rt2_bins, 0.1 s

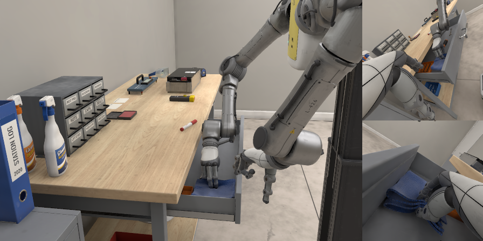R 390 91 23, -9 24 -97, 6 97 24, 13, tips 16 36 134, 26 65 135, 7 65 135, -11 44 71. L 252 425 219, 17 -20 -97, -63 73 -26, 104, tips 9 10 133, 26 -112 135, 7 -113 135, -11 -44 71. Camera 282 1288 688, 18 -93 -32, -98 -18 -3

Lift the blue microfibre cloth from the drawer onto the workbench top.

0 128 129 128 131 128 128 236 128 131 127 128 128 128 128 128 128 128 128 128 128 128 128 128 128 128 0 128 128 128 128 128 128 128 128 128 128 128 128
